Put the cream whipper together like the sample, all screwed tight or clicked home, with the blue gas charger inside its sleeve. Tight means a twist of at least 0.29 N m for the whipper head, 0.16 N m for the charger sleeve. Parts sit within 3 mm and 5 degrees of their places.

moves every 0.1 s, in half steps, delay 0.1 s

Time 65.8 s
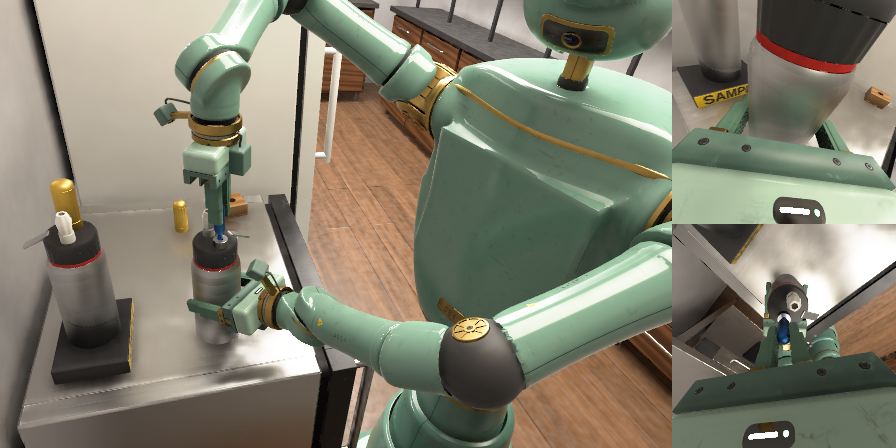C533 R466600398500600500521500598016e483526465 L459642404416525548549499587078e549593331

R500514500
R500514500
R499516502
R497514501
hold
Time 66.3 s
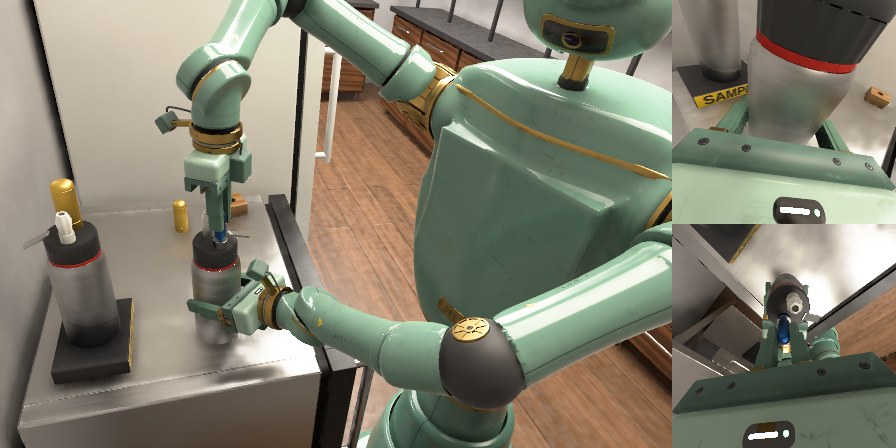C533 R466602398500600500521500598016e483527465 L459642404416525548549499587078e549593331

R500500500 L500500500
hold
hold
hold
hold
hold
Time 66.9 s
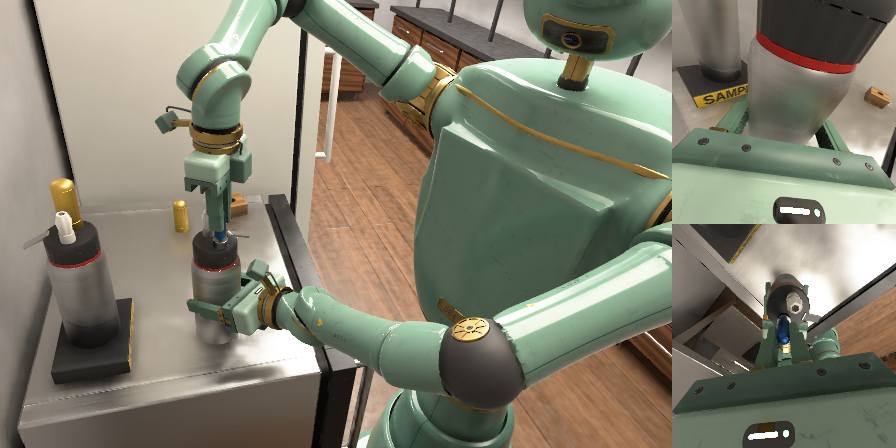C533 R466602398500600500521500598016e483527465 L459642404416525548549499587078e549593331

R499500502500500500515
R499500502500500500513
hold
hold
R500494500
R500472500
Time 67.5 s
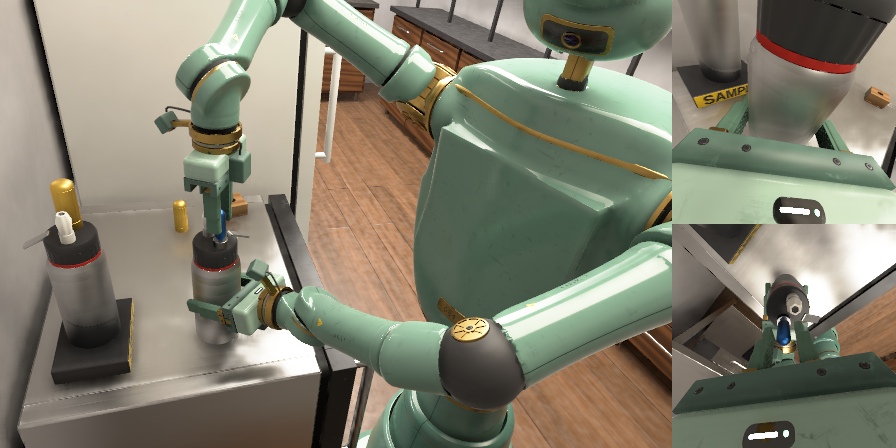C533 R466603398500600500521500598029e483527465 L459642404416525548549499587078e549593331

R499444502500498500523
R500416504500486500500e520468510
R498398511500474500500e518476517
R485396529500466500500
R470406550500460500500
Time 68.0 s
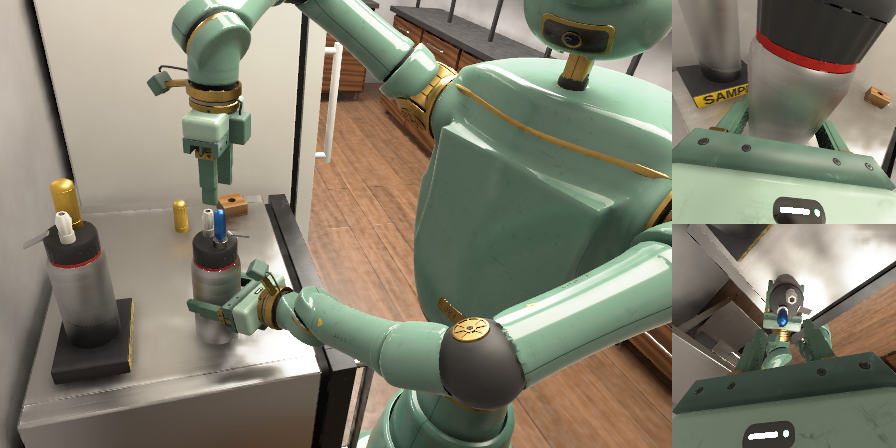C533 R466586399500600499511501599052e486521468 L459642404416525548549499587078e549593331

R460440576502458501500e519492551
R450478596502458501500
R444518602501458498500
R445546600503458499500
R450566596502456501500
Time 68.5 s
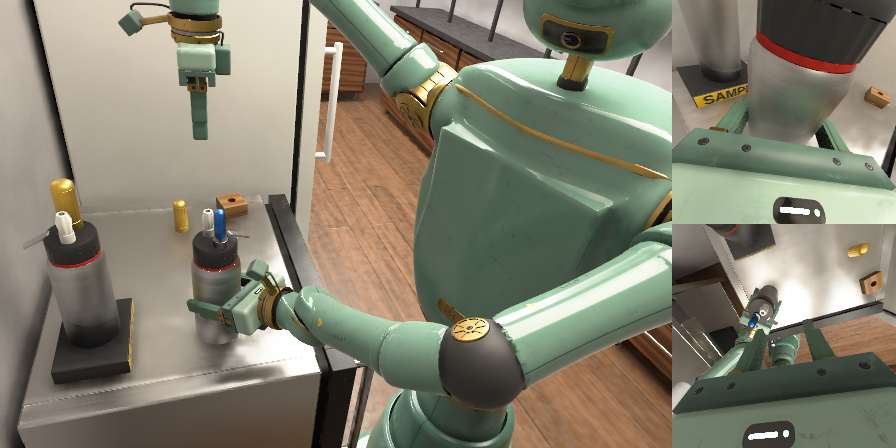C533 R455574419500600499474501597052e491521482 L459642404416525548549499587078e549593331

R456574590502456501500
R460580588502456501500
R462584584502458501500
R461588581502458501500
R459590578500456500500
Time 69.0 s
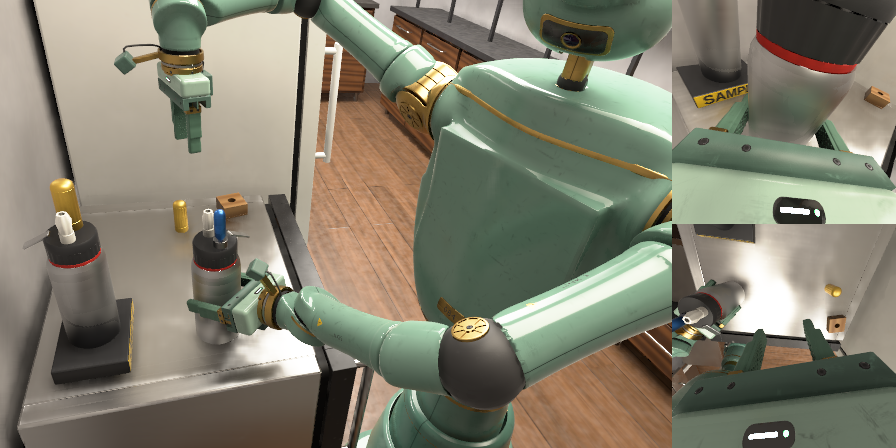C533 R443594443500600500438501578052e492533497 L459642404416525548549499587078e549592331

R459592573500456500500
R463594571501458503500
R466596566501458503500e494548515
R466598561502458501500
R468596558502460501500
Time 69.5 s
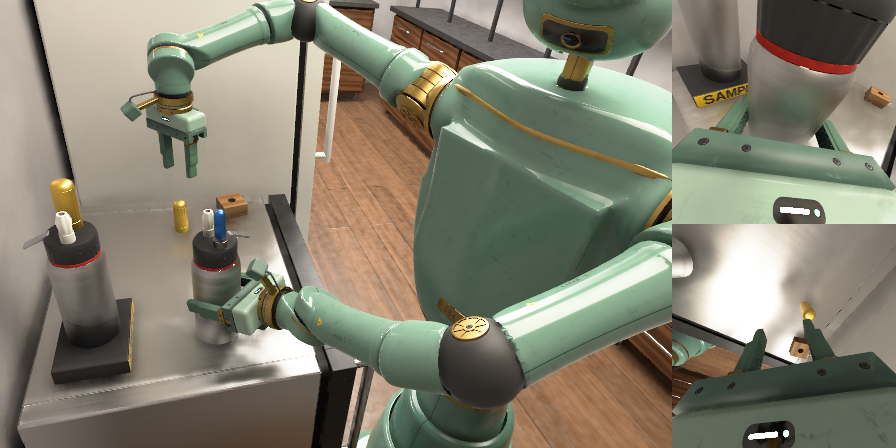C533 R433619462501600499412501548052e491545503 L459642404416525548549499587078e549592331

R473588549499464502500
R480566537499474502500
R487544525501486503500
R493522512501494503500
R498508503
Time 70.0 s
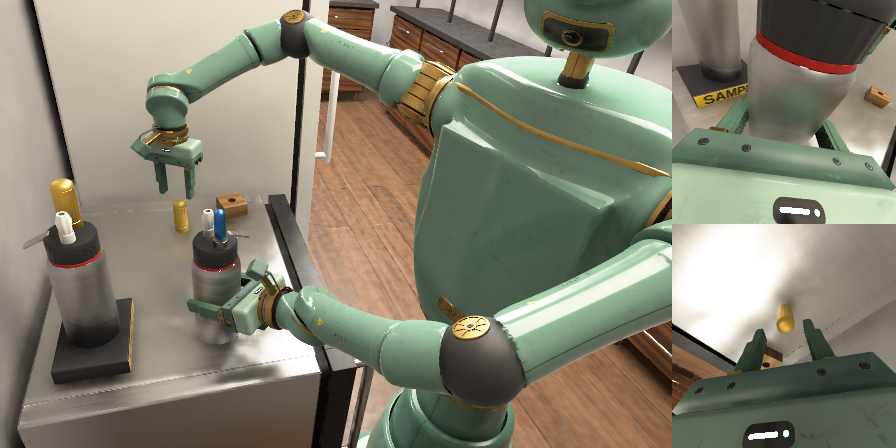C533 R427639474501600500402501522052e487553500 L459642404416525548549499587078e549592331

hold
R501500498500500500500
hold
R502502501500500500496
R503524507
R504544509e489510487
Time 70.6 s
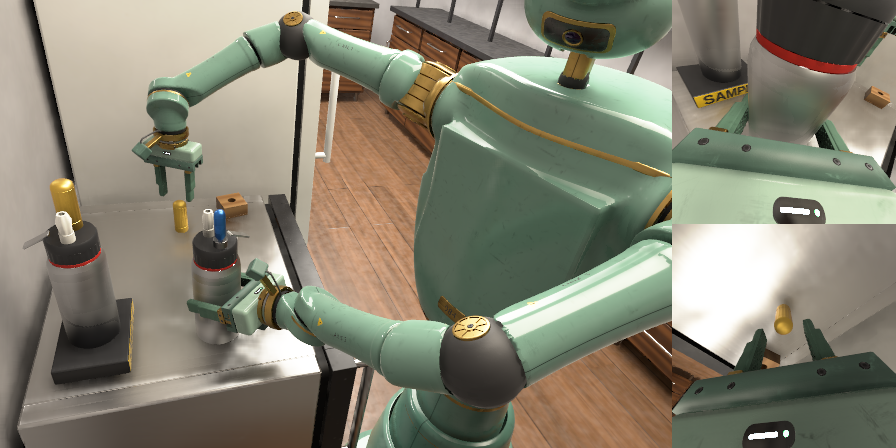C533 R426640474500600500402500521052e487553500 L459642404416525548549499587078e549592331

R503546507500500500506e486504480
R501536503
R500518500
R500506500
hold
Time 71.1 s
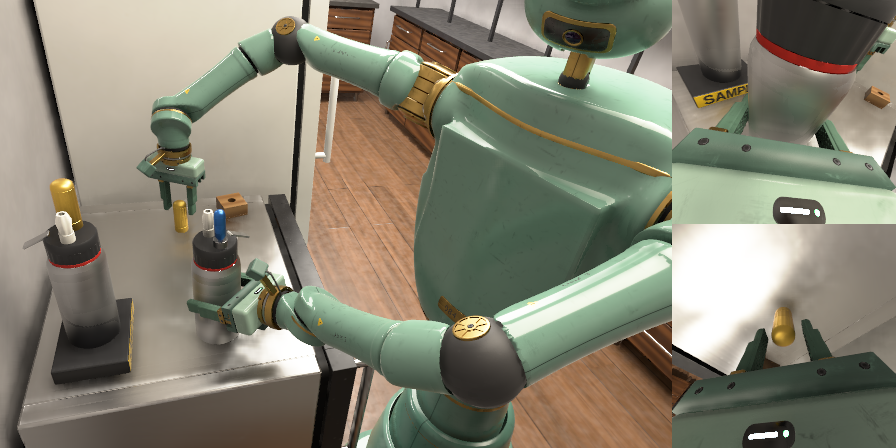C533 R427650475500600500402500521048e484555497 L459642404416525548549499587078e549592331

hold
R500498500498500499460
R500498500498500499460
R500500500500500500467
hold
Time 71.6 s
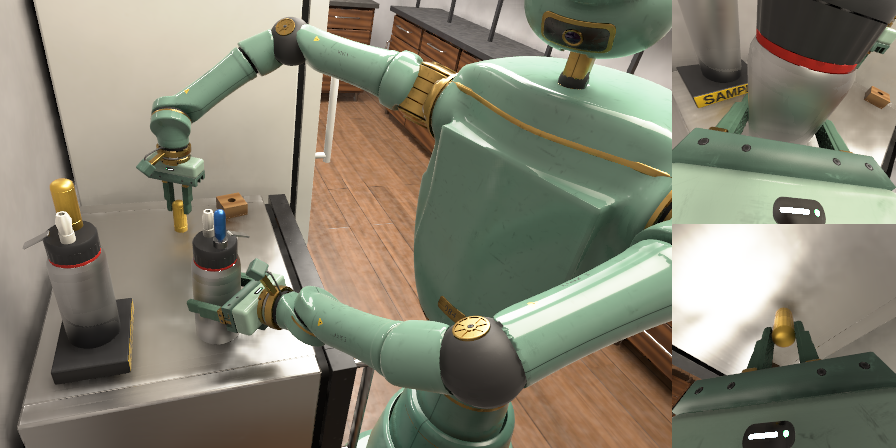C533 R427650475500600499402501521029e484555497 L459642404416525548549499587078e549592331

hold
hold
R506478494
R511454481500496500500
R524434456500470500500
R537426434501442498500
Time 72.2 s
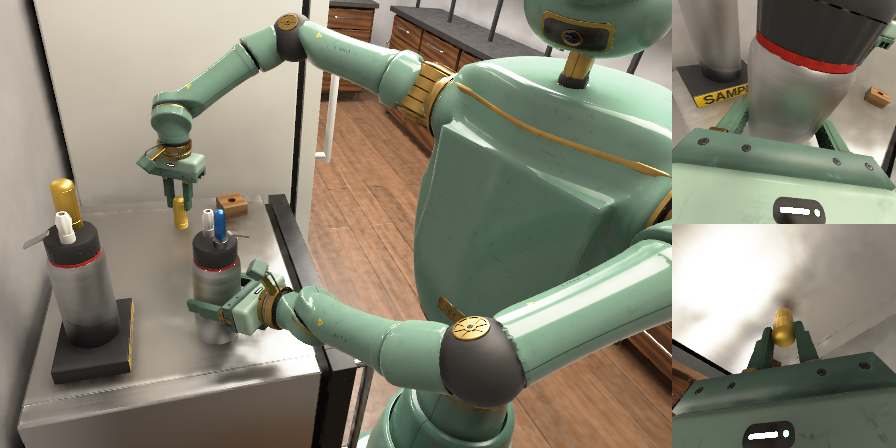C533 R428645474500600500402500520029e486553498 L459642404416525548549499587078e549592331

R541420422501428498500
R539414419501422498500
R539410419501420498500
R541408420501418498500
R543408421499418497500
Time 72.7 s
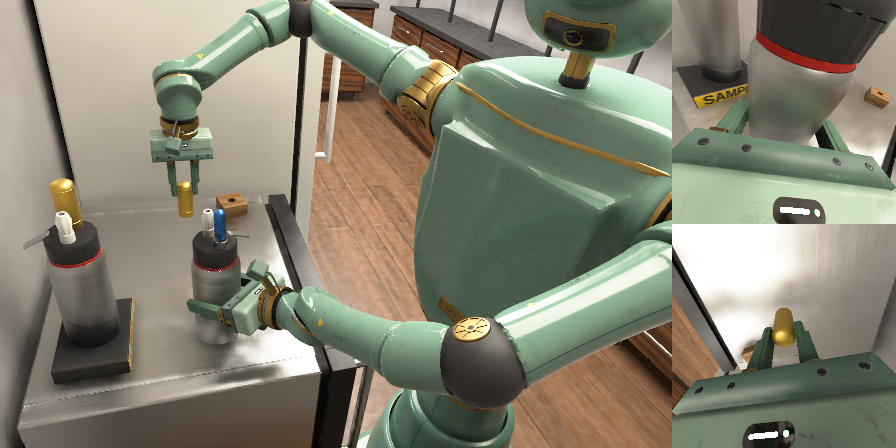C533 R438624454500600500409500458029e489540498 L459642404416525548549499587078e549593331

R543410421499420497500
R544412419501420498500
R546414415501418498500e506454459
R549418413498418499500
R552422412498420499500
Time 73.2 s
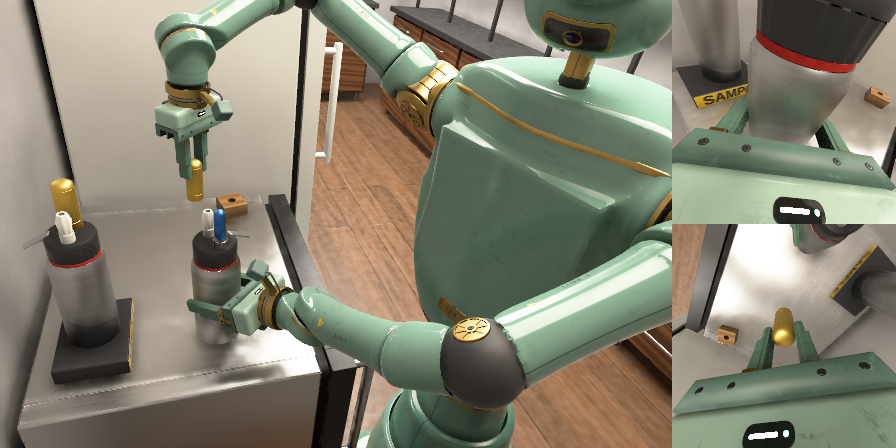C533 R449600432500600501463501407029e491526489 L459642404416525548549499587078e549593331

R552428408501420498500
R553438403501420498500e498470436
R549454406499424497500e484496444
R546470415498434499500e476514451
R535486433498456499500e476518458
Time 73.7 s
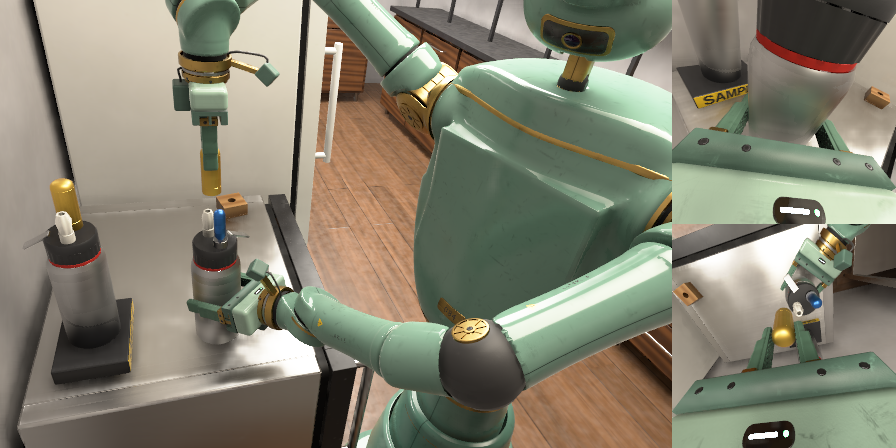C533 R464582406500600501539501408029e489518472 L459642404416525548549499587078e549593331

R526500453498476499500
R513504475498488499500
hold
hold
hold
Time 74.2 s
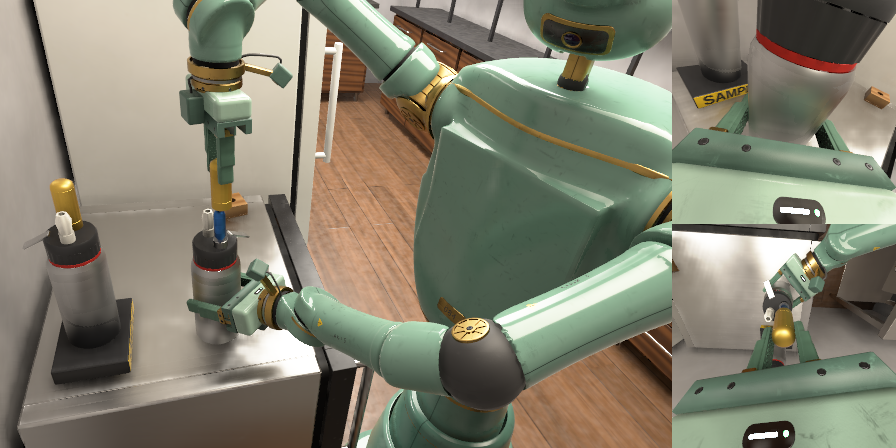C533 R468581398500600500555500416029e487520467 L459642404416525548549499587078e549593331

R498510496500492500500
R496524495500482500500
R497536498500478500500
R500544500500478500500
R502546501500478500500
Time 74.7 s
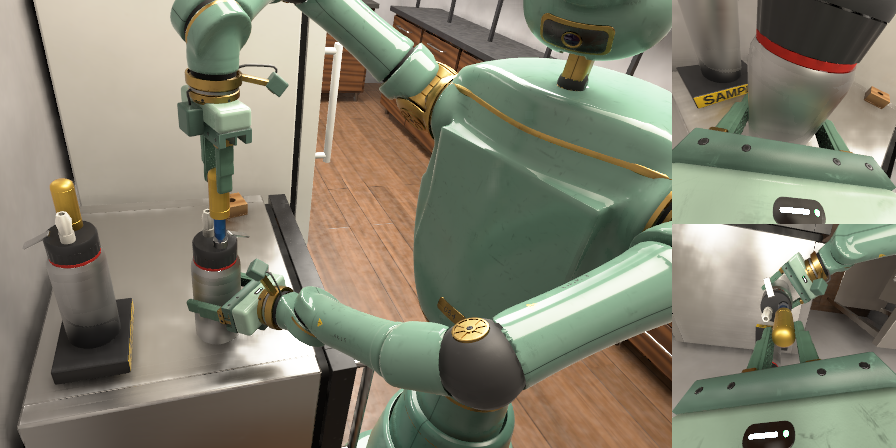C533 R467586397500600500563500423029e486522466 L459642404416525548549499587078e549593331

R503544499500480500500
R503534499e488520500
R502524501500496500500
R502516501
R502514501
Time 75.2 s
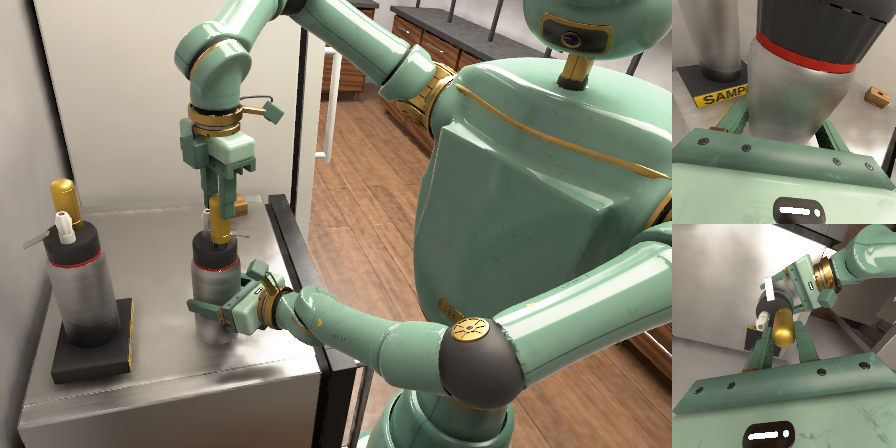C533 R467597397500600501573501432029e483526466 L459642404416525548549499587078e549593331

R502510501
hold
hold
R502502501500544500500
R500500500500588500500
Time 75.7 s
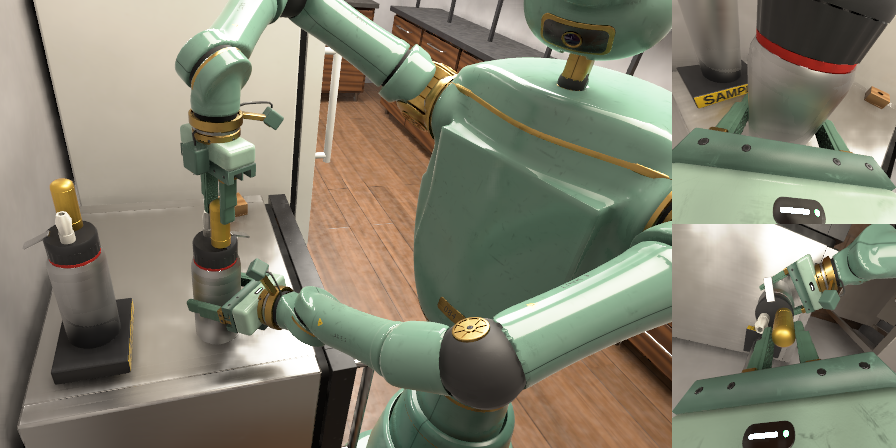C533 R467598397500600501571501429029e483527466 L459642404416525548549499587078e549593331

R500500500500606500500e499504502
R502500501500608500500
R502500501500608500500
R503500499500608500500e500500500
R503500499500606500500
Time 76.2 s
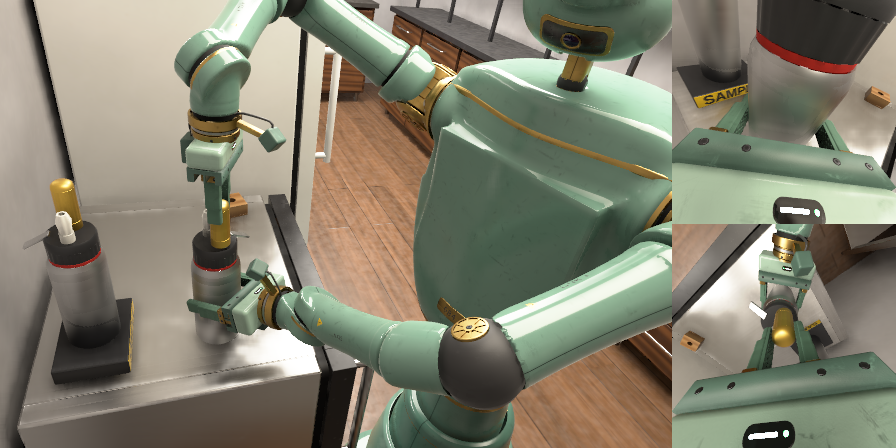C533 R467598397500600500481500402029e483527466 L459642404416525548549499587078e549592331

R502500501500606500500
R502500501500606500500e498502499
R501500498500608500500
R501498498500608500500
R501498498500606500500e499500497
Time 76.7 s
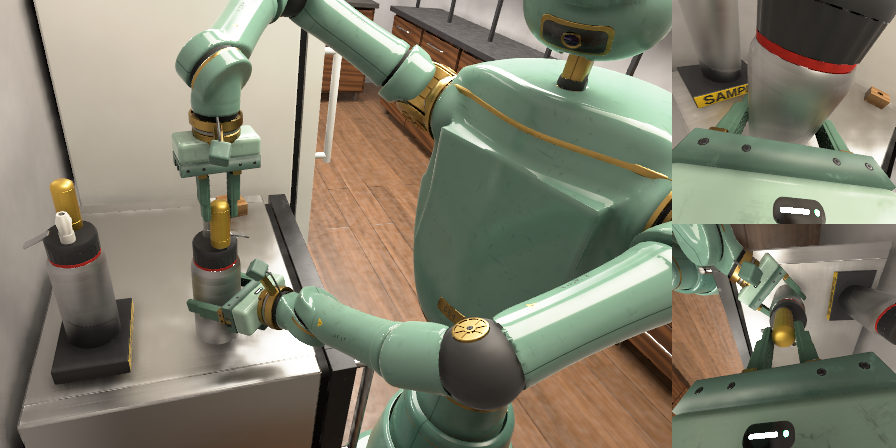C533 R467598397500600500407500463029e483527466 L459642404416525548549499587078e549593331

R501498498500606500500
R500498500500608500500
R500498500500608500500e500500500
R500498500500608500500
R500498500500606500500
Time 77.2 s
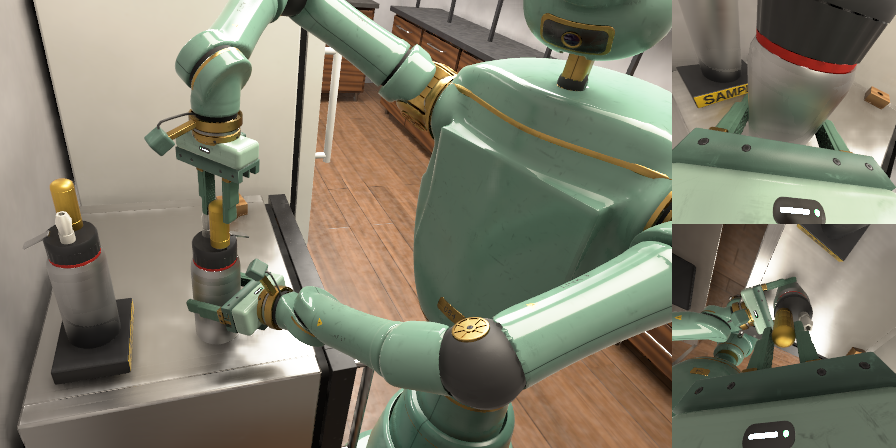C533 R466598397500600500418500558029e483526466 L458642404416525548549499587078e549593331

R500498500500606500500e500500500
R500498500500606500500
R500498500500606500500
R500498500500608500500e500500500
R500498500500608500500
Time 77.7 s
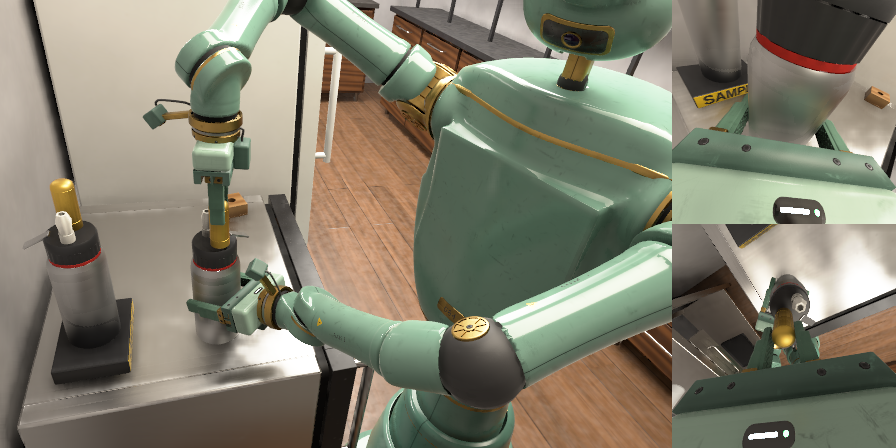C533 R466598398500600500504500600029e483526466 L458642404416525548549499587078e549592331

R500498500500606500500
R500498500500606500500e500500500
R500498500500606500500
R500498500500606500500
R500500500500608500500e500500500
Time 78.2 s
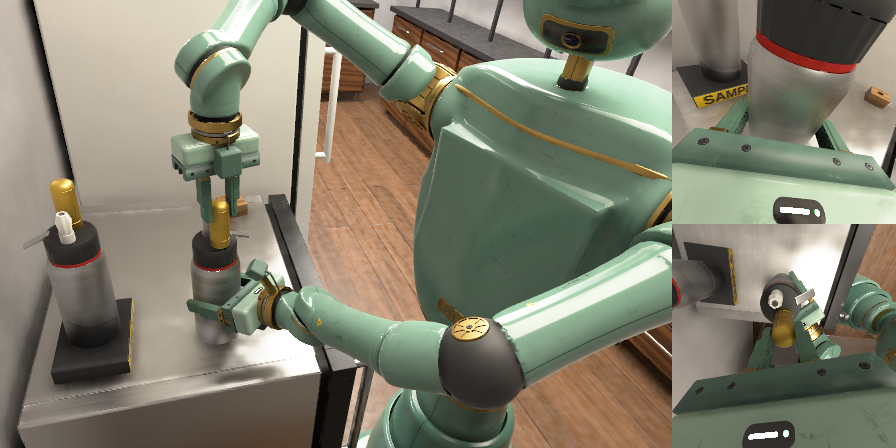C533 R467598398500600500586500551029e483526466 L458642404416525548549499587078e549592331

R500500500500608500500
R500498500500606500500
R500498500500598500500e499500502
R502498501500562500500
R502498501500524500500
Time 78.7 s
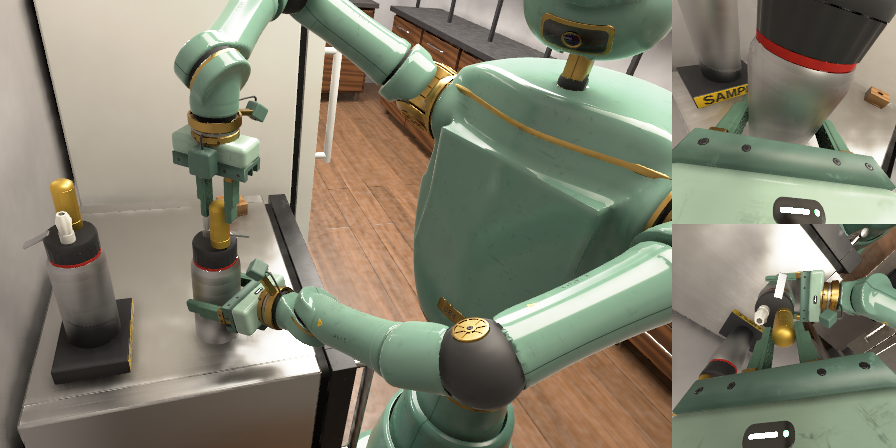C533 R467599398500600500592500462029e483525465 L459642404416525548549499587078e549593331

R502498501500504500500
hold
R502498501500498500514
R500498500500500500512
R500500500500500500500
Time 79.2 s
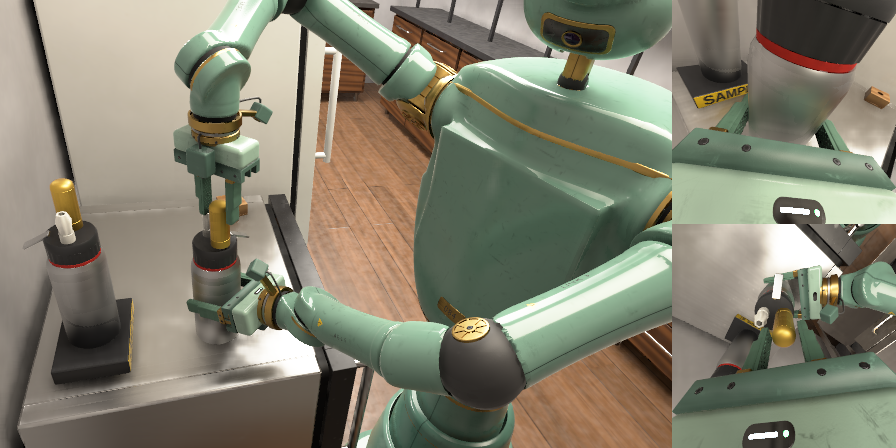C533 R467598398500600500591500458043e483525465 L459642404416525548549499587078e549593331

hold
R502500501500492500500
R502498501500452500500
R502498501500410500500
R500498500500390500500e499504502
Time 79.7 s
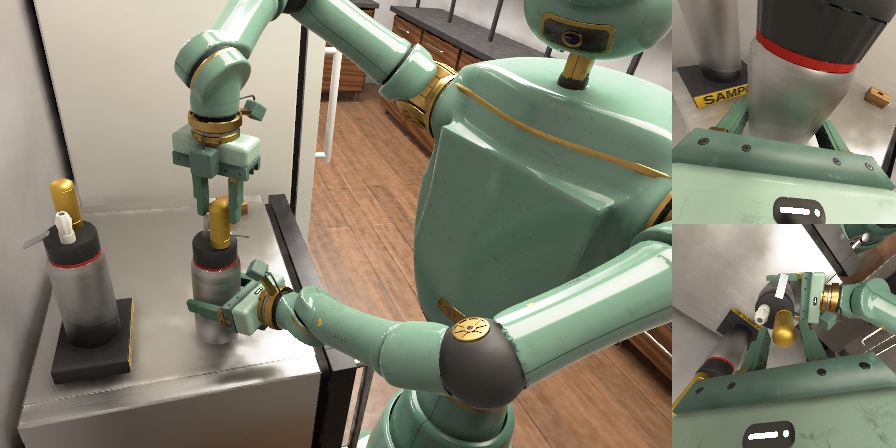C533 R467598398500600500598500480041e483525465 L459642404416525548549499587078e549593331

R499500502500386500500
R499500502500384500500
R502498501500384500500e499502502
R503498499500386500500
R500500500500386500500
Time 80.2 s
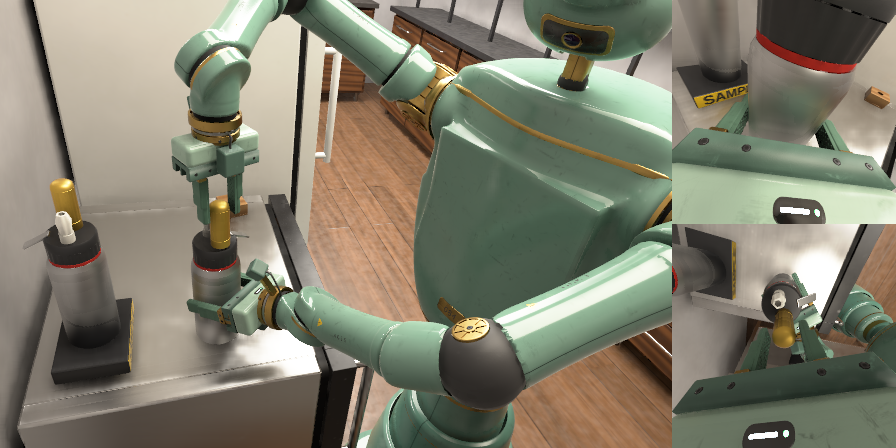C533 R467598398500600500565500576041e483526466 L459642404416525548549499587078e549593331

R500498500500386500500e499504502
R502498501500386500500
R502500501500386500500
R500500500498386499500e498502503
R500500500498386499500
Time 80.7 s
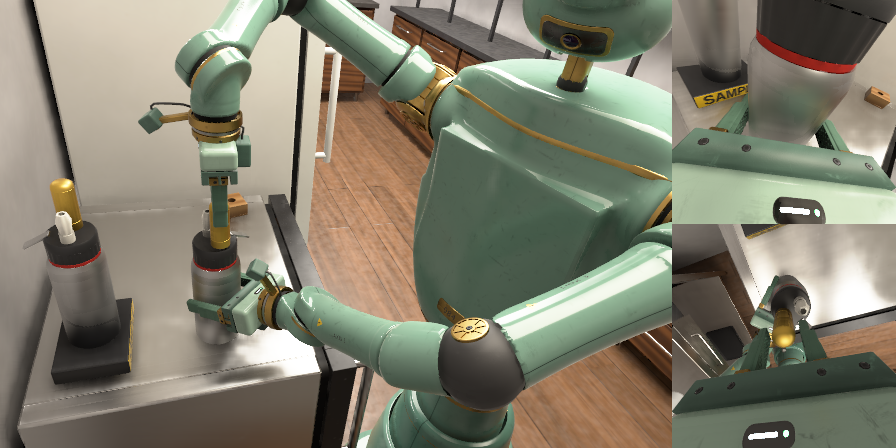C533 R466598397500600500465500594041e483526466 L459642404416525548549499587078e549593331

R500500500500386500500
R502500501500386500500e499504502
R502498501500386500500
R499500502500384500500
R500498500500386500500e499502502
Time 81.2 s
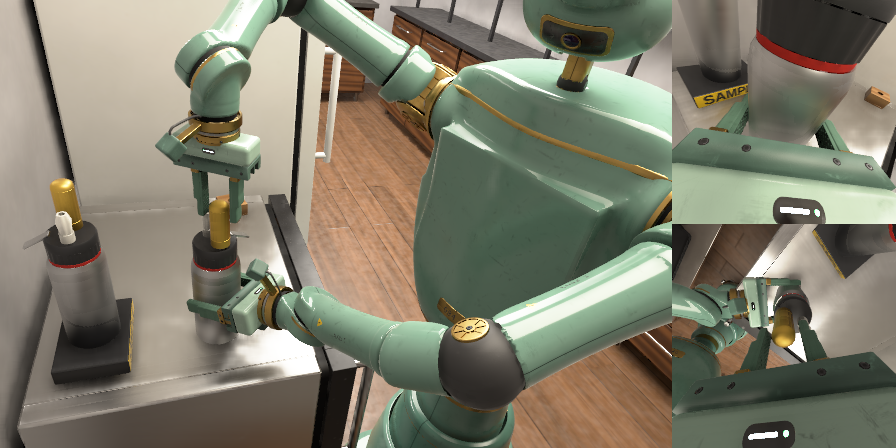C533 R466598397501600500400501504041e483526466 L459642404416525548549499587078e549593331

R500498500500386500500
R500500500498386499500
R500498500498386499500e499502502
R502498501500386500500
R500500500500384500500
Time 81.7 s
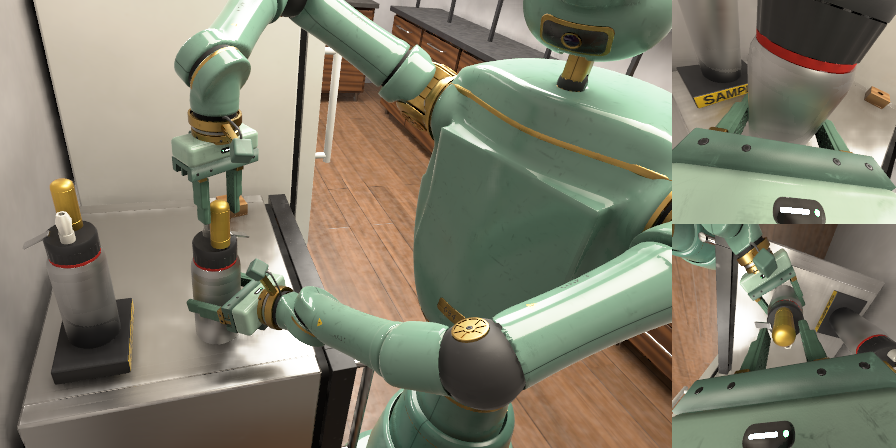C533 R467598397501600500439501421041e483527466 L459642404416525548549499587078e549593331

R501500498500384500500e498504499
R501500498500386500500
R502498501500386500500
R500498500500386500500e499500502
R502500501500394500500
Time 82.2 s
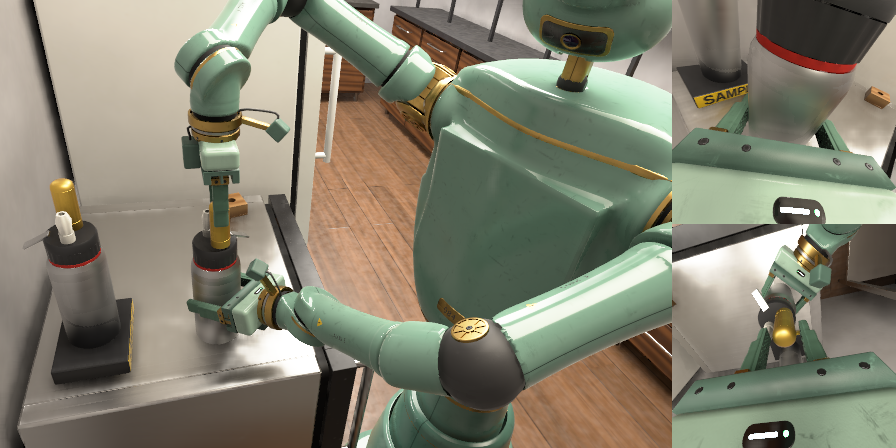C533 R467598397500600500540500409041e483527466 L459642404416525548549499587078e549593331

R500500500500434500500
R500498500500476500500
R500498500500496500500
hold
R500500500500500500460
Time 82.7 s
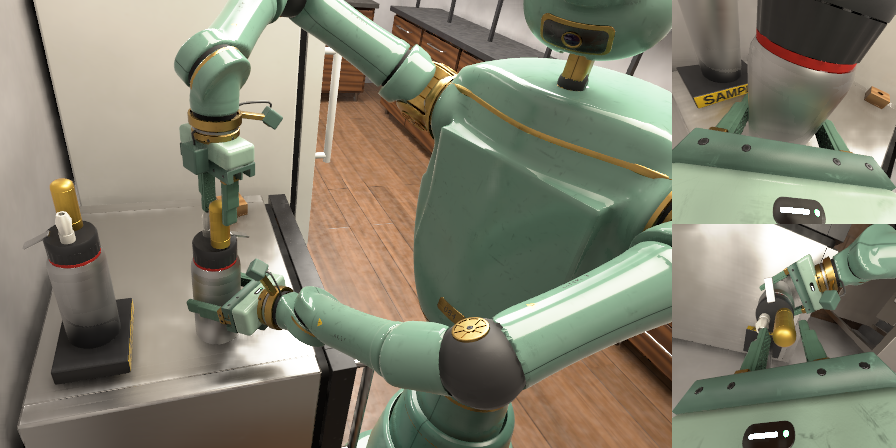C533 R467598398500600500573500432041e483527466 L459642404416525548549499587078e549593331

hold
hold
hold
R502500501500508500500
R502500501500546500500
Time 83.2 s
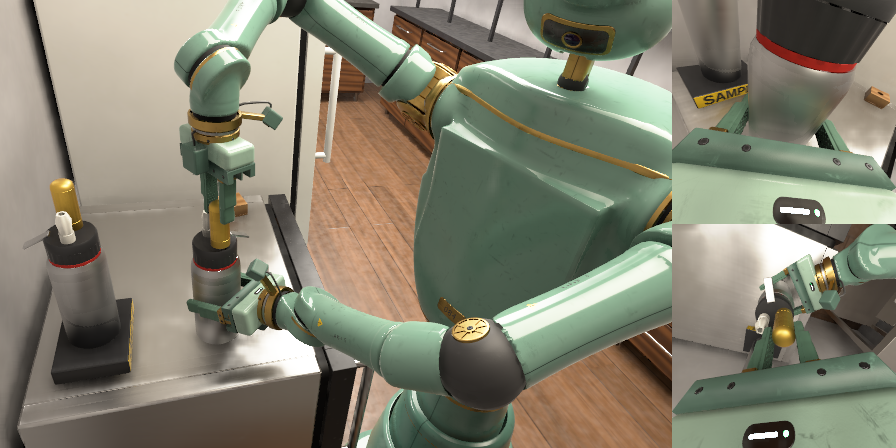C533 R467598398500600500572500431028e483527466 L459642404416525548549499587078e549593331

R501500503500584500500e499504502
R501500503500602500500
R499500502500606500500
R500500500502608501500e498500499
R500500500502608501500
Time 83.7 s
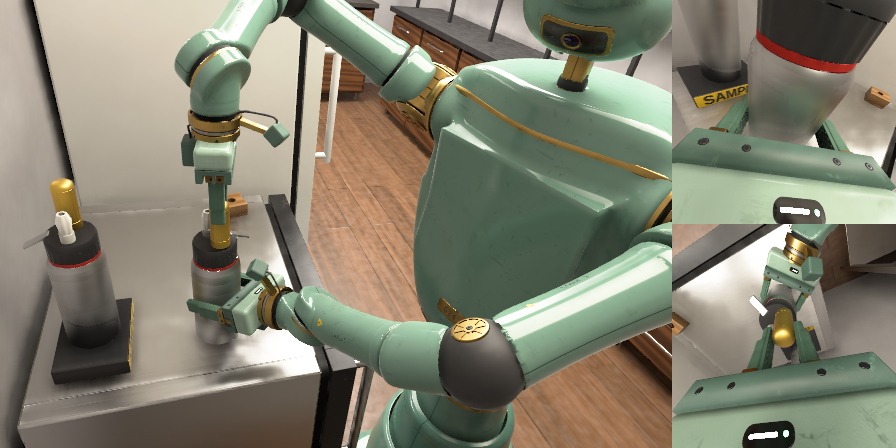C533 R467598397500600500501500400028e483527466 L459642404416525548549499587078e549593331

R499500502500606500500
R499500502500606500500e500502500
R500500500500606500500
R500500500500608500500
R502500501500606500500e500500500
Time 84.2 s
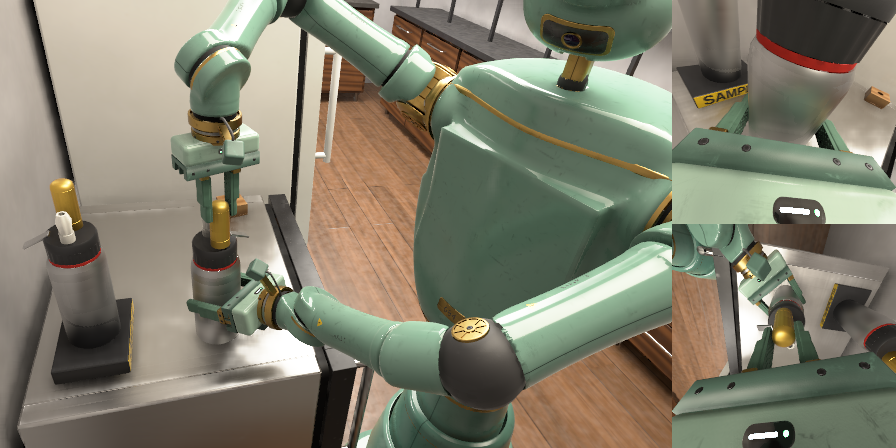C533 R467598397501600500417501445028e483527466 L459642404416525548549499587078e549593331

R502500501500606500500
R500500500500608500500
R500500500500608500500e498502499
R500500500500608500500
R500500500500606500500
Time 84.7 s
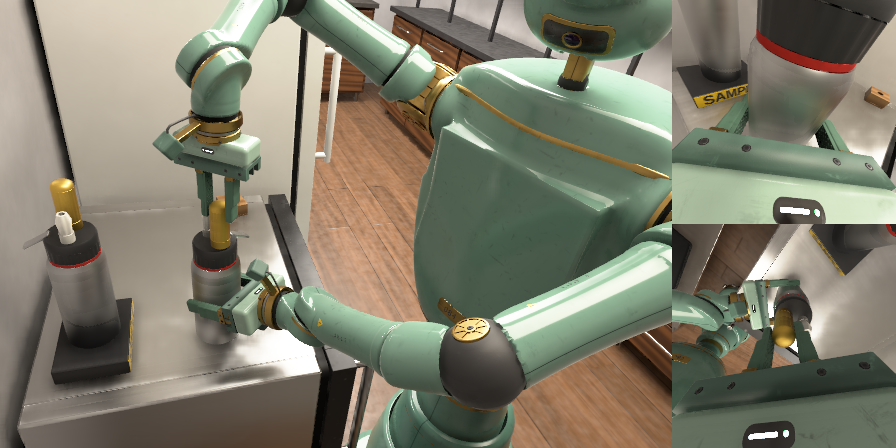C533 R466598397500600500408501540028e483527466 L459642404416525548549499587078e549593331

R502500501500606500500e500500500
R502500501500608500500
R499500502501608498500
R500500500500606500500e500502500
R500500500500606500500
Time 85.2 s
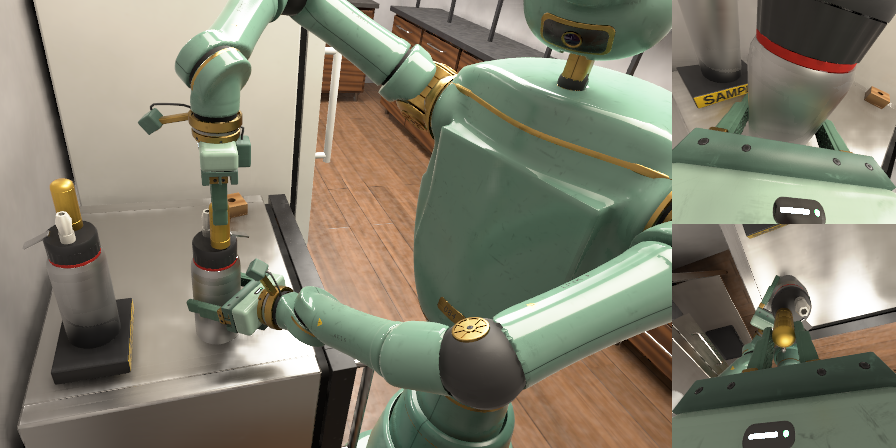C533 R466599398500600499484501599028e483526466 L459642404416525548549499587078e549593331

R499500502500606500500
R500500500500608500500e500500500
R500500500500608500500
R499500502500606500500
R499500502500606500500e500500500
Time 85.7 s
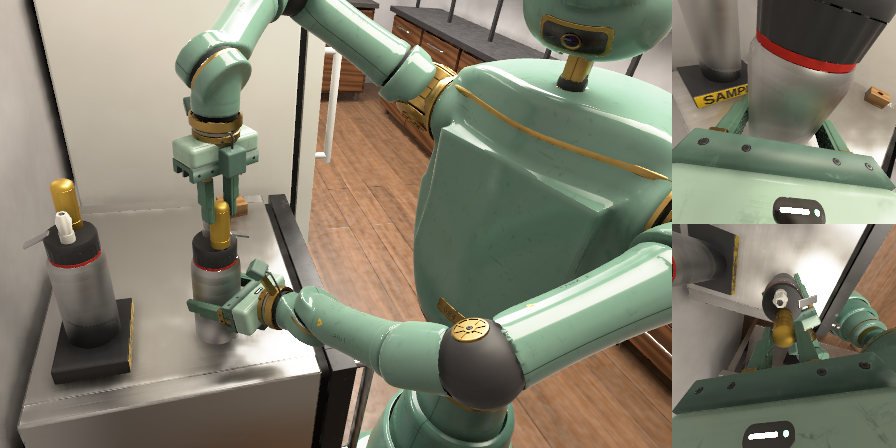C533 R467599398500600500574501567028e483526466 L459642404416525548549499587078e549593331

R500500500500606500500
R499500502500606500500
R499500502500608500500e500500500
R500500500500600500500
R500500500500562500500
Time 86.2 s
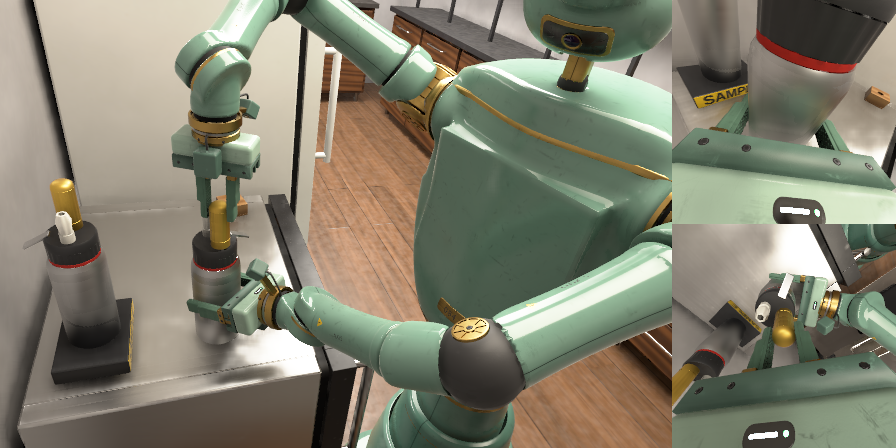C533 R467599398500600500597500475028e483526466 L459642404416525548549499587078e549593331

R502500501500524500500
hold
hold
R499500502500498500514
R499500502500498500512
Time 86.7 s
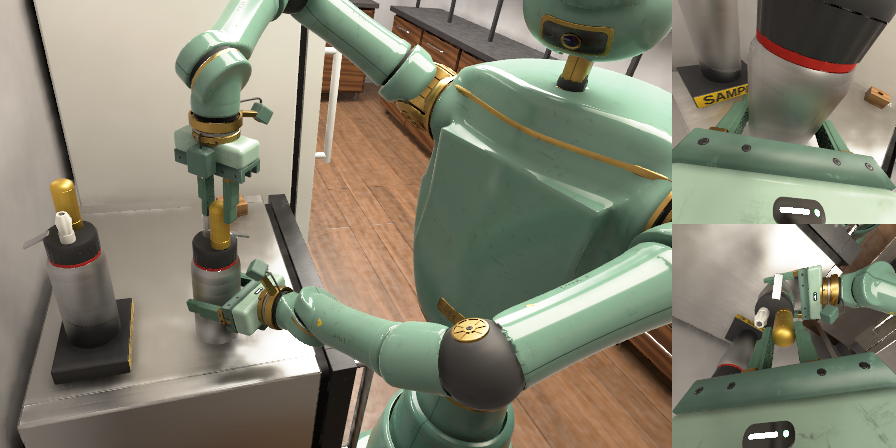C533 R467599398500600500590500457028e484525466 L459642404416525548549499587078e549593331

R500500500500500500500
hold
R502498501500492500500
R502498501500452500500
R500500500500410500500e496506502
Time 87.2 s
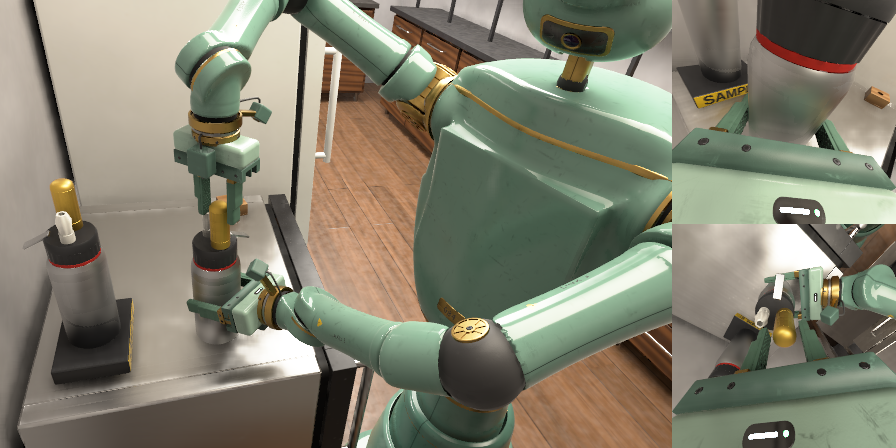C533 R467599398500600500593500464040e484525466 L459642404416525548549499587078e549593331

R500500500500390500500
R500500500500386500500
R500500500500386500500e497504501
R500500500500386500500
R500500500500386500500
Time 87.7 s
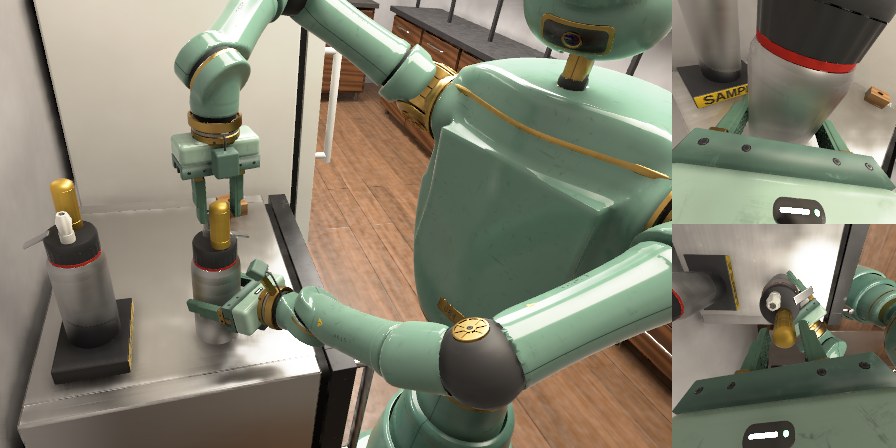C533 R467599398500600500580500560040e483526466 L459642404416525548549499587078e549593331

R500500500500384500500e499502502
R502498501499386502500
R502500501500386500500
R502498501500386500500e499504502
R501498498500386500500
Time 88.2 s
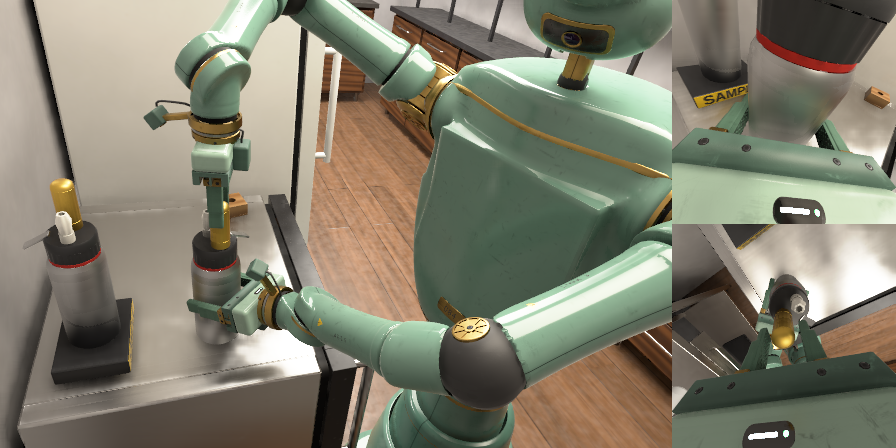C533 R466599398500600500485500599040e483526466 L459642404416525548549499587078e549593331

R500500500500386500500
R500500500500386500500e499502502
R502500501500386500500
R502500501500386500500
R500498500498384499500e499502502
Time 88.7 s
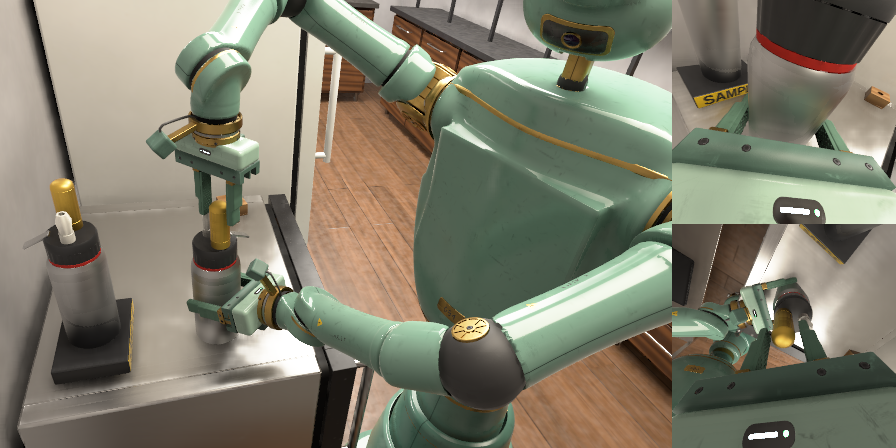C533 R466599397500600500407500536040e483527466 L459642404416525548549499587078e549593331

R500498500498386499500
R500500500500386500500
R503500499500384500500e498504499
R502500501500386500500
R499500502500386500500
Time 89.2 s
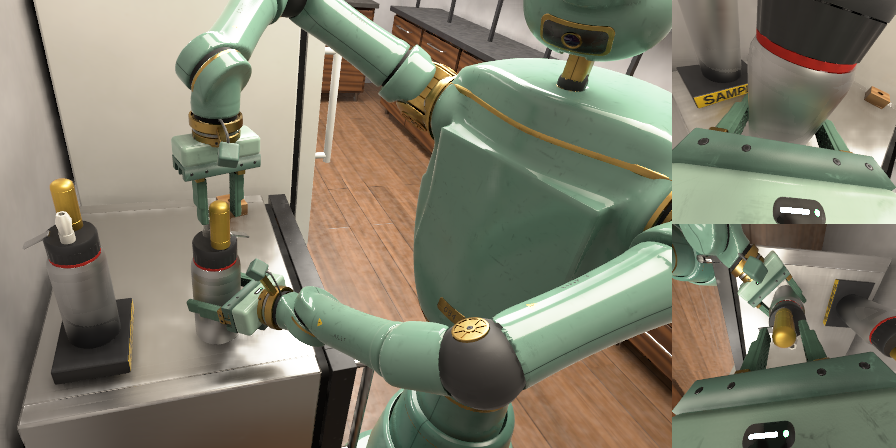C533 R467599397501600500424501435040e483527466 L459642404416525548549499587078e549593331

R500498500500386500500e498502499
R500500500500386500500
R500500500500386500500
R500500500500384500500e500502500
R502498501500386500500
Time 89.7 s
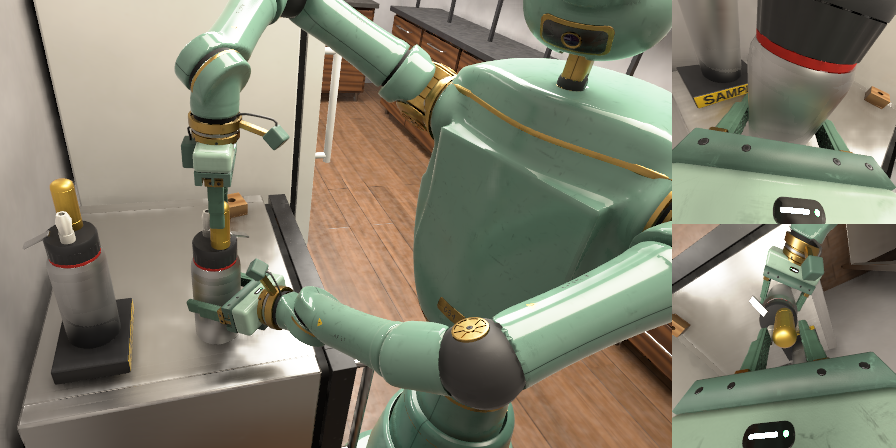C533 R467599397500600500531500405040e483527466 L459642404416525548549499587078e549593331

R502498501500394500500
R500498500500434500500
R500500500500476500500
hold
hold
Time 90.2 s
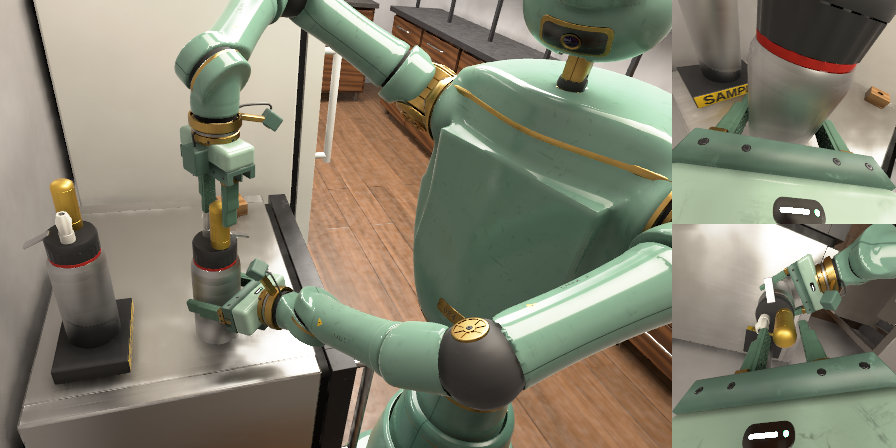C533 R467599398500600500573500432040e483527466 L459642404416525548549499587078e548593331

R502498501500500500460
hold
hold
hold
R500500500500508500500
R500500500500546500500e497504501
